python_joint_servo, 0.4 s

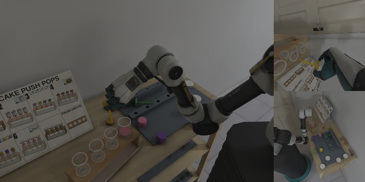R joints 24 8 130 26 -96 -62, 516 -218 312, 66 -27 -71, 42 91 5, 23, tips 16 20 125, 15 71 125, 6 45 63, -10 43 56, -22 42 51. Torso joints 459. Base. Camera 446 299 803, -3 -76 -65, -100 3 1
arm.servo_j([0.418, 0.146, 2.266, 0.461, -1.670, -1.081])
arm.gripper.move(0.023)
arm.move_thumb(0.016, 0.020, 0.125)
arm.move_index(0.015, 0.071, 0.125)
arm.move_middle(0.006, 0.045, 0.063)
arm.move_ring(-0.010, 0.043, 0.056)
arm.move_little(-0.022, 0.042, 0.051)
torso.move(0.459)
base.move(0.000, 0.000, 0.000)

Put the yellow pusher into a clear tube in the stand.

arm.servo_j([0.313, 0.047, 2.236, 0.420, -1.555, -1.312])
arm.gripper.move(0.008)
arm.move_thumb(0.017, 0.030, 0.123)
arm.move_index(0.016, 0.062, 0.124)
arm.move_middle(0.007, 0.045, 0.063)
arm.move_ring(-0.011, 0.043, 0.055)
arm.move_little(-0.021, 0.042, 0.051)
